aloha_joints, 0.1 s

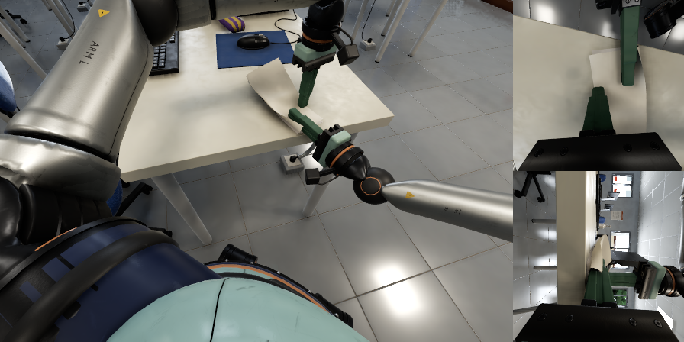R joints 85 21 -113 103 -54 -32 -128, 474 144 756, 46 89 1, 6 -4 100, 0. L joints 106 23 -102 71 -75 91 -73, 532 144 754, 1 2 -100, -88 47 0, 0. Torso joints 73. Camera 101 35 1081, 49 27 -83, 49 -87 0
[1.858, 0.408, -1.779, 1.231, -1.308, 1.581, -1.267, 0.00, 1.480, 0.358, -1.966, 1.795, -0.939, -0.556, -2.242, 0.00, 0.073]

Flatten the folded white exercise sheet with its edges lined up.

[1.872, 0.407, -1.772, 1.213, -1.301, 1.603, -1.282, 0.00, 1.478, 0.359, -1.966, 1.796, -0.940, -0.556, -2.241, 0.00, 0.073]
